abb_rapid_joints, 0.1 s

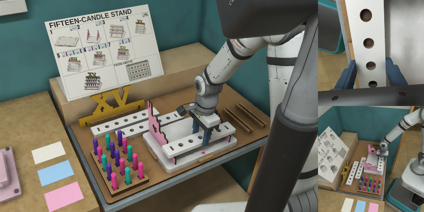R joints -19 16 132 1 31 -96, 419 123 882, 1 1 -100, 92 40 2, 49. Torso joints 455. Base. Camera -337 339 1609, 79 -7 -61, -8 -100 1
MoveAbsJ [-18.6,16.1,131.9,1.0,31.0,-96.0], vmax, fine, tool0;
g_MoveTo 49.2;
Set_torso [455.0];
Set_base [0.0,0.0,0.0];

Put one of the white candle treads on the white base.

MoveAbsJ [-18.6,16.7,132.0,1.0,30.2,-95.9], vmax, fine, tool0;
g_MoveTo 39.6;
